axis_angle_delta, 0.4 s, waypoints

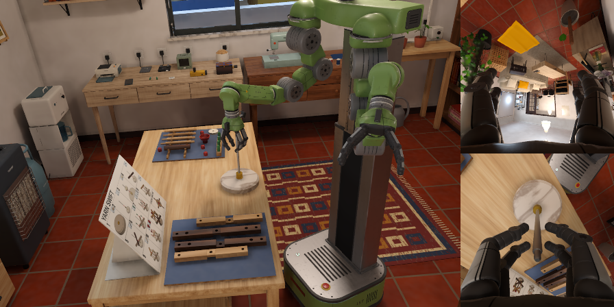R 463 -151 201, 0 0 -100, -51 86 0, 25, tips 18 -20 146, 18 21 147, -18 20 146, -18 -20 146. L 393 576 470, 54 47 -70, -65 76 0, 126, tips 18 74 147, 18 -74 147, -18 -74 147, -18 74 147. Base. Camera 1060 1239 1032, -33 -80 -50, -91 42 -7

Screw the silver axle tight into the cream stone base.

right position: -1.2 0.9 -0.1; rotation: 0.00 0.00 1.00 51.8; gripper: 2.5; thumb: 0.0 0.0 0.0; index: 0.0 0.0 0.0; middle: 0.0 0.0 0.0; ring: 0.0 0.0 0.0
left position: 0.0 0.0 0.0; rotation: 0.65 -0.76 -0.05 0.1
base: 0.0 0.0 0.0
